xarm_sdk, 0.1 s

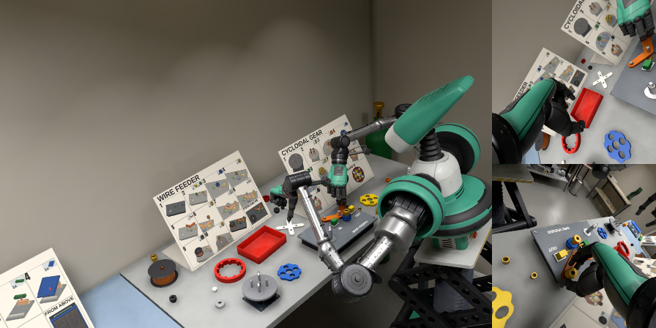R 407 -17 77, 0 0 -100, -34 94 0, 27, tips 15 25 124, 24 68 125, 6 68 125, -10 40 66, -22 39 59. L 454 305 206, 17 5 -98, -76 64 -10, 33, tips 15 -14 124, 15 -79 126, 7 -44 74, -10 -41 66, -21 -39 59. Base. Camera -353 1464 1169, 56 -68 -48, -81 -58 -12
right.set_servo_cartesian([407.4, -16.9, 77.0, -179.7, 0.1, -160.3])
right.set_gripper_position(243)
right.move_thumb(14.6, 25.5, 124.0)
right.move_index(24.0, 68.0, 125.1)
right.move_middle(5.8, 67.9, 125.1)
right.move_ring(-10.2, 40.2, 65.7)
right.move_little(-21.7, 39.4, 59.4)
left.set_servo_cartesian([454.1, 304.5, 206.2, -174.2, 8.3, -129.1])
left.set_gripper_position(291)
left.move_thumb(14.7, -13.7, 124.1)
left.move_index(14.7, -79.4, 125.8)
left.move_middle(6.6, -43.6, 73.8)
left.move_ring(-9.8, -40.5, 65.7)
left.move_little(-21.0, -38.7, 59.3)
base.move(0.0, 0.0, 0.0)

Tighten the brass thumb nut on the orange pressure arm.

right.set_servo_cartesian([407.7, -15.7, 77.3, -179.6, -0.2, -129.7])
right.set_gripper_position(240)
right.move_thumb(13.9, 25.9, 124.1)
right.move_middle(5.8, 67.3, 125.0)
right.move_ring(-10.4, 40.3, 65.8)
right.move_little(-21.5, 39.4, 59.5)
left.set_servo_cartesian([454.2, 305.1, 205.8, -174.2, 8.2, -129.1])
left.set_gripper_position(295)
left.move_thumb(14.7, -13.4, 124.9)
left.move_index(14.8, -79.6, 125.8)
left.move_middle(6.6, -44.2, 73.1)
left.move_ring(-9.9, -40.6, 65.8)
left.move_little(-20.7, -38.6, 59.3)
base.move(-0.2, 0.0, 0.0)
